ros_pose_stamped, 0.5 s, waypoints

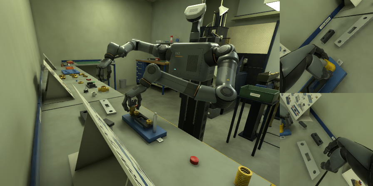R 563 -317 1037, 1 1 -100, 97 26 2, 29, tips 17 24 123, 26 70 125, 6 70 125, -13 40 67. L 560 -41 926, 0 0 -100, -91 41 0, 40, tips 17 -19 124, 26 -75 125, 6 -76 125, -13 -41 66. Base. Camera 998 480 1232, -65 -69 -31, -73 68 2
right_pose: {position: {x: 0.5635, y: -0.3175, z: 1.0370}, orientation: {x: 0.608, y: 0.794, z: 0.006, w: 0.004}}
right_gripper: {position: 0.0294}
right_thumb: {thumb_x: 0.0166, thumb_y: 0.0240, thumb_z: 0.1232}
right_index: {index_x: 0.0256, index_y: 0.0696, index_z: 0.1246}
right_middle: {middle_x: 0.0056, middle_y: 0.0702, middle_z: 0.1247}
right_ring: {ring_x: -0.0131, ring_y: 0.0402, ring_z: 0.0665}
left_pose: {position: {x: 0.5597, y: -0.0409, z: 0.9261}, orientation: {x: 0.544, y: -0.839, z: -0.002, w: 0.000}}
left_gripper: {position: 0.0401}
left_thumb: {thumb_x: 0.0168, thumb_y: -0.0187, thumb_z: 0.1239}
left_index: {index_x: 0.0261, index_y: -0.0749, index_z: 0.1250}
left_middle: {middle_x: 0.0056, middle_y: -0.0756, middle_z: 0.1247}
left_ring: {ring_x: -0.0132, ring_y: -0.0405, ring_z: 0.0655}
base: {forward: 0.0000, left: 0.0000, turn_left: 0.000}

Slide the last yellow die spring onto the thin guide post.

right_pose: {position: {x: 0.5634, y: -0.3174, z: 1.0371}, orientation: {x: 0.608, y: 0.794, z: 0.006, w: 0.004}}
right_gripper: {position: 0.0292}
right_thumb: {thumb_x: 0.0167, thumb_y: 0.0245, thumb_z: 0.1232}
right_index: {index_x: 0.0259, index_y: 0.0696, index_z: 0.1245}
right_middle: {middle_x: 0.0056, middle_y: 0.0703, middle_z: 0.1246}
right_ring: {ring_x: -0.0132, ring_y: 0.0402, ring_z: 0.0666}
left_pose: {position: {x: 0.5600, y: -0.0411, z: 0.9369}, orientation: {x: 0.544, y: -0.839, z: -0.002, w: 0.000}}
left_gripper: {position: 0.0405}
left_thumb: {thumb_x: 0.0169, thumb_y: -0.0185, thumb_z: 0.1239}
left_index: {index_x: 0.0266, index_y: -0.0749, index_z: 0.1249}
left_middle: {middle_x: 0.0056, middle_y: -0.0763, middle_z: 0.1246}
left_ring: {ring_x: -0.0131, ring_y: -0.0402, ring_z: 0.0670}
